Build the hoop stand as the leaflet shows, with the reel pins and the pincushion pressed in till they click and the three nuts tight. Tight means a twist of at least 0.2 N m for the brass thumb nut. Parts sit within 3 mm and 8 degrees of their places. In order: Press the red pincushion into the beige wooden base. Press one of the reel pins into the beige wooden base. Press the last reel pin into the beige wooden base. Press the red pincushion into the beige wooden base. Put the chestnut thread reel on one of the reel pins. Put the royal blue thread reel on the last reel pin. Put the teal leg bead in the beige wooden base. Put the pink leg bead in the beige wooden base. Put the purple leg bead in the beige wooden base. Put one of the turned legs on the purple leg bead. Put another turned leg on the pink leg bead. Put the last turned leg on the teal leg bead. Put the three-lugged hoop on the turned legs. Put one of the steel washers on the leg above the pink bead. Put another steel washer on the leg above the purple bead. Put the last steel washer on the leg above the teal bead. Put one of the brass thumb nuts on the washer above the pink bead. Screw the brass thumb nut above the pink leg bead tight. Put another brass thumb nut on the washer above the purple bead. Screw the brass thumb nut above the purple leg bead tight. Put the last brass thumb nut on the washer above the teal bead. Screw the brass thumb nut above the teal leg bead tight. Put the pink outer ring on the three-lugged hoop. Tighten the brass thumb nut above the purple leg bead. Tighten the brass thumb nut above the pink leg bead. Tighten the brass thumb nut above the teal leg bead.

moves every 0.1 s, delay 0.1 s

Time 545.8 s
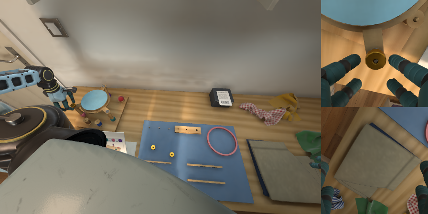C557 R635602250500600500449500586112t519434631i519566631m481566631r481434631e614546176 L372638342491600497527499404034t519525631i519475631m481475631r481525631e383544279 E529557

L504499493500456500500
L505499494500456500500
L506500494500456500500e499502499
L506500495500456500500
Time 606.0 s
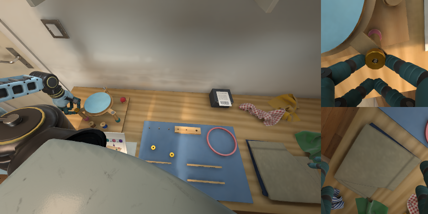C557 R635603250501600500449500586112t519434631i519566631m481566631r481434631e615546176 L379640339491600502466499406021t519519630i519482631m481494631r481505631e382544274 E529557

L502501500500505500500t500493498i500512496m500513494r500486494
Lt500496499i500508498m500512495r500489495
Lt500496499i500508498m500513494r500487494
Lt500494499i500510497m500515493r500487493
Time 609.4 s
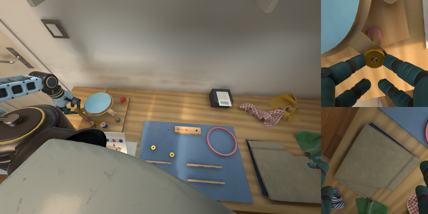C557 R635603250501600500449500586112t519434631i519566631m481566631r481434631e615546176 L379640339492600503461499408016t519516631i519484630m481487630r481513630e382544273 E529557

Lt500501500
L503501500500504500500m500497500
L503500501500508500500r500502500
L502500501500508501500
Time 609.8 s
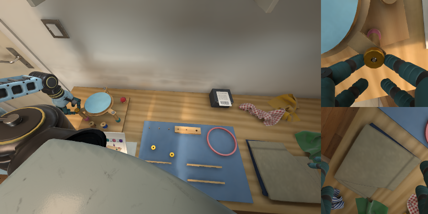C557 R635603250501600500449500586112t519434631i519566631m481566631r481434631e615546176 L379640339492600503460499408020t519519631i519482631m481483631r481517631e382544273 E529557

hold
Lt500499500
L501501499500501500500
hold
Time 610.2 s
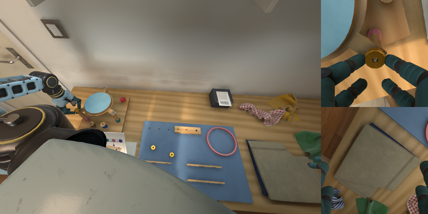C557 R635604250500600500449500586112t519434631i519566631m481566631r481434631e614546176 L379640339491600504454499411022t518519631i519481631m481482631r481518631e382543274 E529557

hold
L501501500500506500500i500500499
L502501500500510500500
L502501500500509500500
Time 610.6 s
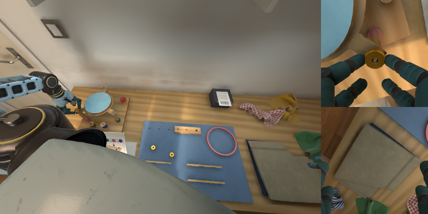C557 R635604250500600500449500586112t519434631i519566631m481566631r481434631e615546176 L379640339492600504451499413022t518519631i519481631m481482631r481518631e382543274 E529557

Li500501500
hold
hold
hold
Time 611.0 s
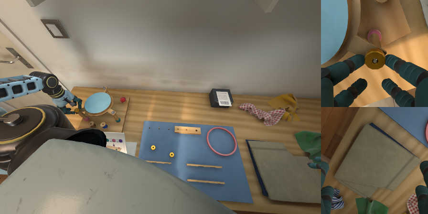C557 R635604250500600500449500586112t519434631i519566631m481566631r481434631e614546176 L379640340492600504445499417023t518519631i519481631m481482631r481518631e382543274 E529557

Lm500499500
Lt500500499i500500501m500498500r500501500
Lt500502499i500498500m500496500r500504500
Lt500503500i500497500m500496500r500505500
Li500497500m500496500
hold
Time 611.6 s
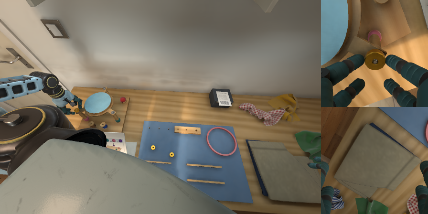C557 R635604250500600500449500586112t519434631i519566631m481566631r481434631e614546176 L379640340492600504445499417027t518522631i519479631m481479631r481522631e382543274 E529557

hold
L500501499
L501501498
L501501498500501501500
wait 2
